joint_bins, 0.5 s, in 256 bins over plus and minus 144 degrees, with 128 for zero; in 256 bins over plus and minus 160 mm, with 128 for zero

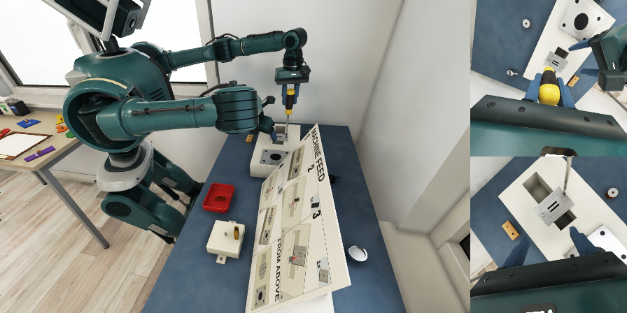R joints 99 21 -114 105 -113 47 -126, 482 21 100, 37 34 -86, 67 -74 0, 80. L joints 95 6 -82 52 89 -100 -48, 578 43 227, 0 0 -100, -100 7 0, 29. Torso joints 361. Base. Camera 316 -705 577, 4 79 -62, 99 -10 -7

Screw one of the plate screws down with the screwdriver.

128 128 128 128 128 128 128 186 127 128 129 127 127 128 184 0 128 128 128 128
